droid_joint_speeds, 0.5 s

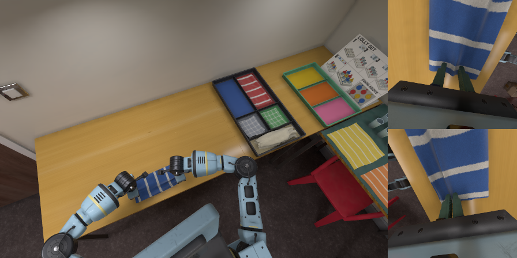R joints 128 31 -99 98 -86 84 -23, 525 -126 836, 0 0 -100, 100 0 0, 5. L joints 134 26 -106 92 -81 78 -26, 545 111 836, 0 0 -100, -100 0 0, 28. Torso joints 318. Base. Camera 251 -48 1943, 41 -22 -89, -41 -91 4

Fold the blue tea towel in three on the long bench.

[0.00, 0.00, 0.00, 0.00, 0.00, 0.00, 0.00, 0.98, 0.01, 0.01, 0.00, 0.02, -0.02, -0.01, 0.02, 0.66, 0.000, 0.000, 0.000, 0.000]
